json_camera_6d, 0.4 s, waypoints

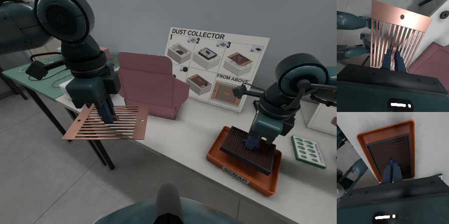R 234 87 385, 0 74 67, 60 -53 60, 5. L -149 11 343, 0 74 67, -1 -67 74, 11. Base. Head 0 42. Camera 399, 0 -74 -67
{"right": {"position": [0.234, 0.087, 0.385], "rotation": [-0.803, -0.400, 0.442, 0.596, -0.534, 0.599], "gripper": 0.005}, "left": {"position": [-0.149, 0.011, 0.343], "rotation": [-1.000, 0.004, -0.006, -0.007, -0.670, 0.742], "gripper": 0.011}, "base": [0.000, 0.000, 0.000], "head": [0.000, 0.734]}

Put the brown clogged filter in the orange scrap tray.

{"right": {"position": [0.235, 0.105, 0.402], "rotation": [-0.791, -0.410, 0.455, 0.612, -0.526, 0.590], "gripper": 0.000}, "left": {"position": [-0.149, 0.010, 0.342], "rotation": [-1.000, 0.005, -0.005, -0.008, -0.670, 0.742], "gripper": 0.000}, "base": [0.000, 0.000, 0.000], "head": [0.001, 0.734]}
